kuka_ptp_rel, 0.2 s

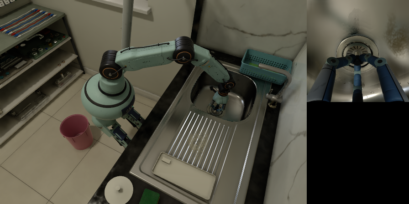R joints -27 58 67 -7 46 1, 524 291 665, 0 0 -100, 87 50 0, 9, tips 0 -14 146, 11 5 146, -10 5 146. Torso joints 182. Base. Camera 548 -624 1714, -31 56 -77, 88 47 -1

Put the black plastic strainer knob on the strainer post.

PTP_REL {A1 0.10, A2 0.34, A3 -0.08, A4 -0.01, A5 -0.26, A6 -0.07}
GRIP(9.8)
